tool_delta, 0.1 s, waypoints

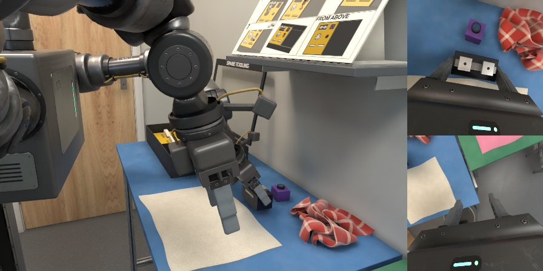R 28 222 366, 25 97 6, 23 0 -97, 60. L 149 390 734, 53 82 19, 34 0 -94, 88. Base. Camera 434, 0 30 95, 100 -1 0

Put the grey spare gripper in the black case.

R499500499500500500500 L517444464499501501485 B500500500
